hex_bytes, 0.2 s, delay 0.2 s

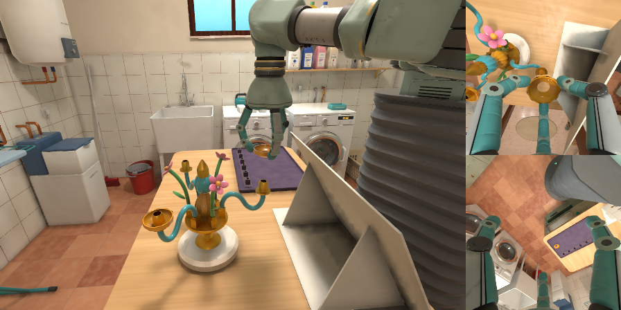R 588 -118 1034, 0 100 0, -88 0 -48, 142, tips 0 -82 147, 71 41 147, -71 41 147. L 69 175 468, -1 100 0, 74 1 67, 50, tips 0 33 146, 28 -16 146, -29 -16 146. Base. Camera 452, -1 38 93, 100 2 0

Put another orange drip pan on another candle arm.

8008008008008008000008008008008008008008008008007ED7F6825800800800C1480080080080C80280B800800800800800800
